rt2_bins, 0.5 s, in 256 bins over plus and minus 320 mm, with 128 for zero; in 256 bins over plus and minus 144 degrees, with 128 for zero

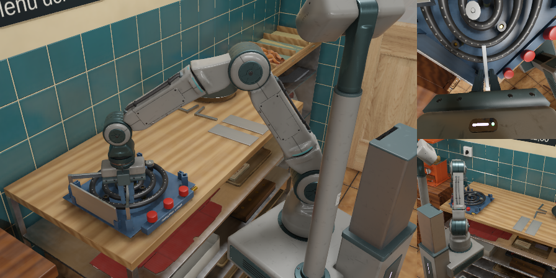R 376 406 97, 0 0 -100, -53 -85 0, 12. Base. Camera -450 825 845, 64 -56 -53, -65 -76 0

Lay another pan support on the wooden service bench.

0 128 128 141 128 128 128 255 128 128 128
